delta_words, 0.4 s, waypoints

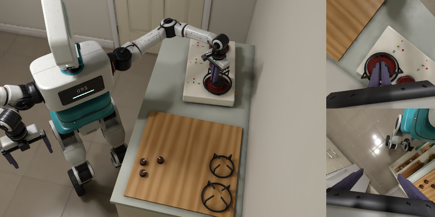R -515 1169 636, 0 100 0, 87 0 50, 128. L 274 1304 1181, 0 100 0, -60 0 80, 6. Base. Camera 1452, 0 80 60, 100 0 0

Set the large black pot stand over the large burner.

R right 0 L right 1 down 12 tipaway 0 close 6 B500500500
